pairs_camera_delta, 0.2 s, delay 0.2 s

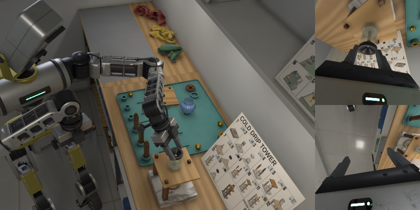R -262 145 1053, -4 72 69, 77 -42 48, 110. L 68 175 1216, 41 79 45, 45 -60 65, 53. Base. Camera 1205, 4 -72 -69

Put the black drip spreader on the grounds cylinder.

R: position x=+0 y=+0 z=+0 | L: position x=+0 y=+6 z=+7 rotation rx=+0.5 ry=-0.3 rz=-0.3 grip=-6 | base forward=+0 left=+0 turn_left=+0.0
